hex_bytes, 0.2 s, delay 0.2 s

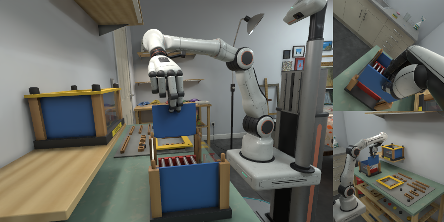R 21 91 574, 4 100 -5, 23 -6 -97, 0, tips 21 55 176, 33 76 178, 9 72 177, -14 61 79, -31 59 72. Base. Camera 342, -1 18 98, 100 5 0

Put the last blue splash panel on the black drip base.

80080083D800800800FFF800800800800800800800800800800800800800800800800800800
